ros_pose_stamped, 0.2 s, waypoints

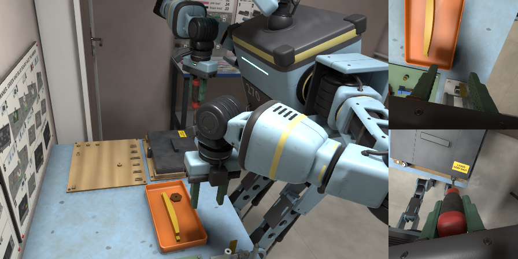R 301 -80 1042, -1 1 -100, 47 -88 -1, 29. L 394 317 958, 0 -1 -100, -100 2 0, 50. Base. Camera 599 758 1399, -30 -82 -48, -95 29 9
right_pose: {position: {x: 0.3012, y: -0.0800, z: 1.0419}, orientation: {x: -0.970, y: -0.243, z: 0.002, w: 0.004}}
right_gripper: {position: 0.0292}
left_pose: {position: {x: 0.3937, y: 0.3173, z: 0.9579}, orientation: {x: 0.700, y: -0.714, z: 0.002, w: 0.002}}
left_gripper: {position: 0.0497}
base: {forward: 0.0000, left: 0.0000, turn_left: 0.000}

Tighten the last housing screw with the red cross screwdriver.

right_pose: {position: {x: 0.3019, y: -0.0794, z: 1.0399}, orientation: {x: -1.000, y: 0.026, z: 0.003, w: 0.006}}
right_gripper: {position: 0.0000}
left_pose: {position: {x: 0.3941, y: 0.3174, z: 0.9576}, orientation: {x: 0.700, y: -0.714, z: 0.002, w: 0.003}}
base: {forward: 0.0000, left: -0.0001, turn_left: 0.000}
